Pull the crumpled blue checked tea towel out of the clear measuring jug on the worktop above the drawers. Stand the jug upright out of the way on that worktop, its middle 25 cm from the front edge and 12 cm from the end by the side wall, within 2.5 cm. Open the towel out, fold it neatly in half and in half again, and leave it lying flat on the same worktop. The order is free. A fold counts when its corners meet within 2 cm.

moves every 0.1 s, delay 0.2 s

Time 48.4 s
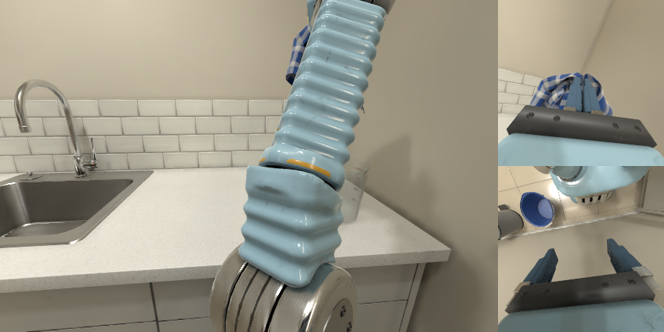C517 R585567195500600500491500600094e530543150 L534458368519477595595480476007e502540278

L456522479485486501500e499500482
L460524482485487500500e500501488
L467529488483489500500e502501494
L474533494482491500500
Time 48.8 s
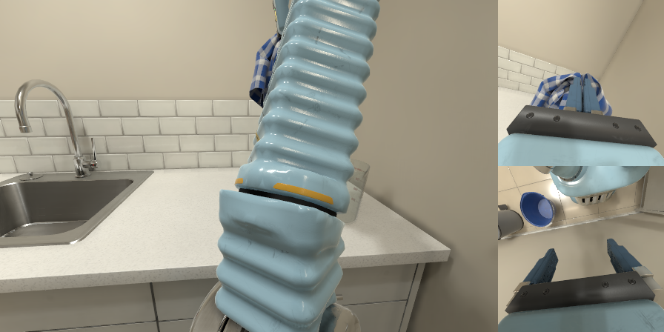C517 R585567196500600500491500600094e530543150 L516466360501496600598479498007e501540270

L480536499481493499500
L482539501480494498500
L483539502480495498500
L484539502480495498500
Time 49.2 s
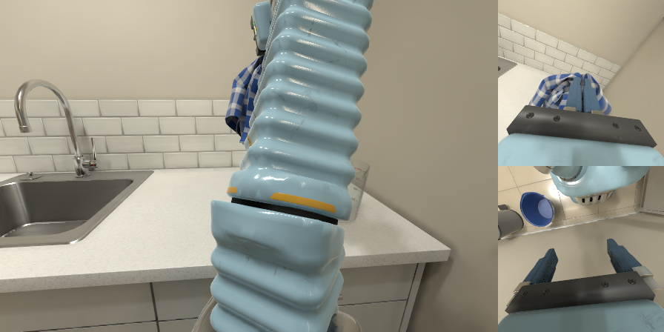C517 R585567196500600500491500600094e530543150 L507481359491521597597480513007e501540270

L482538505481494497500
L479539509482493497500
L474539515484493497500
L471539520485493497500
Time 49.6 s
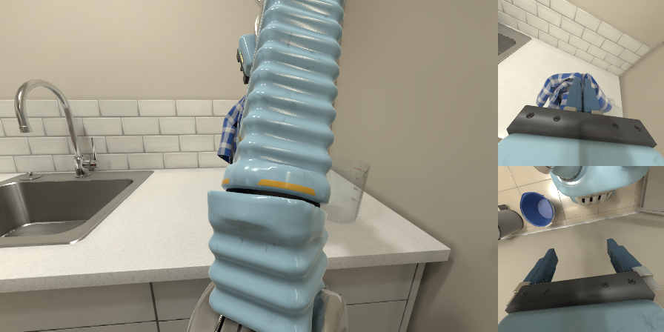C517 R585567196500600500491500600094e530543150 L500497361485546587595481526007e500540274

L468539524486492497500
L467539526487492497500
L467539526487493497500
L468538526487493496500
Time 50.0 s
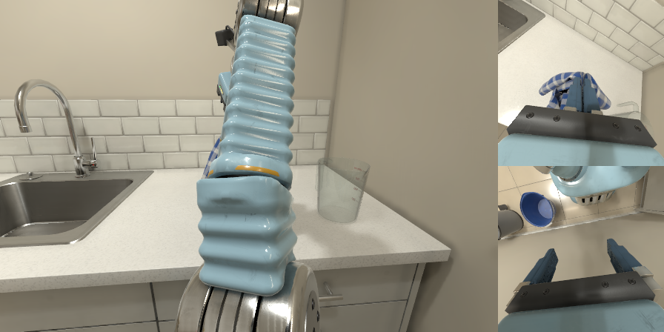C517 R585567195500600500491500600094e530543150 L488514371479563575591484539007e497541280

L469535525489493497500
L470532524492494499500
L470527523495494501500
L472523523498495502500e502502512
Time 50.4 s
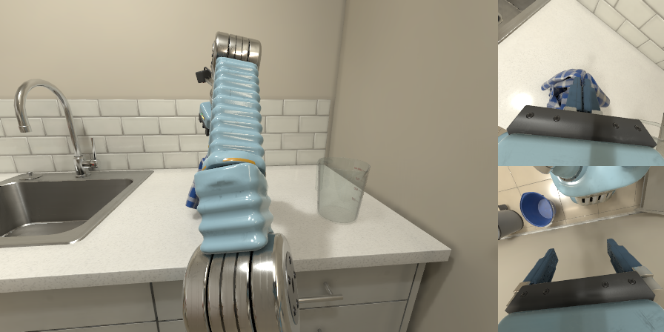C517 R585567195500600500491500600094e530543150 L475529381476575562586487549007e496543290

L473521522500495503500
L472520521500495504500
L473519522500495505500
L473519522500495505500
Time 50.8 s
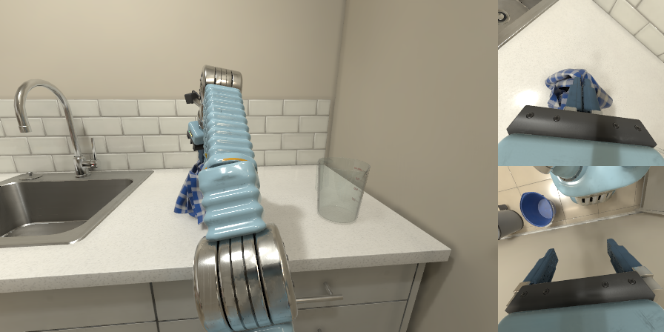C517 R585567195500600500491500600094e530543150 L464539390470576558583491555007e496544295

L473520522501495504500
L472520522501496504500
L473519522501496504500e504506520
L475517521500496504540e498508519
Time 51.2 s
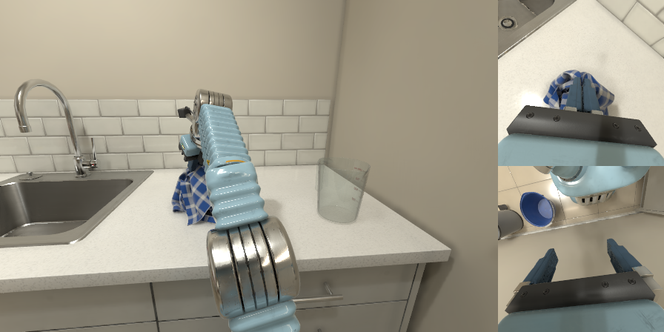C517 R585567195500600500491500600094e530543150 L454548399462574555580496560007e498545302

L479514518500497504540e491508515
L483511515501498503540e486508510
L489506509501498502535e489506506
L494501504
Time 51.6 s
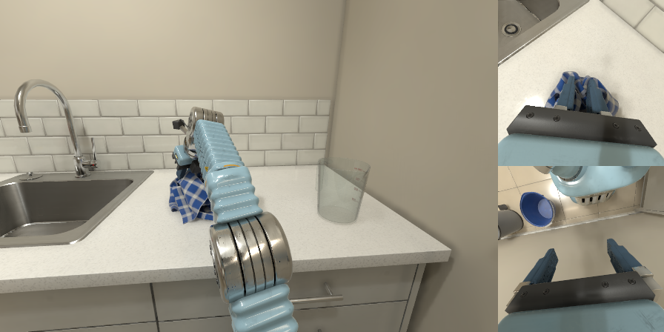C517 R585567195500600500491500600094e530543149 L445555406457573553577500564039e495548308

hold
hold
hold
hold
